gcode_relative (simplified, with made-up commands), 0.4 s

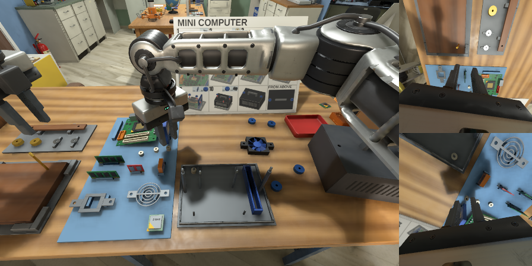R 432 43 56, -1 0 -100, -61 80 0, 24. L 411 299 146, 0 0 -100, 97 -25 0, 28. Base. Head -6 45. Camera 121 -8 371, 71 -7 -70, -10 -100 0

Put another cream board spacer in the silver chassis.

T1 G91 G1 X4.6 Y3.6 Z-14.7 A-0.1 B-0.3 C2.5 S24.3
